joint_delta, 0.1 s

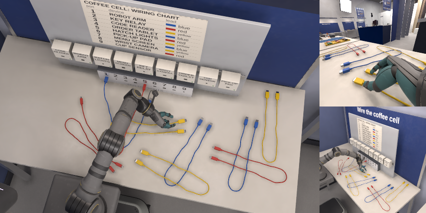R joints 19 56 15 75 108 -83 16, 518 -259 43, 34 -69 -64, -90 -44 0, 15, tips 13 20 104, 13 59 106, 5 36 63. Torso joints 507. Base. Camera -85 -331 1755, 36 8 -93, 21 -98 0

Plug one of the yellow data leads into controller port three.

R509560488412491509466499t500499500i499500499m500500500 B500500500
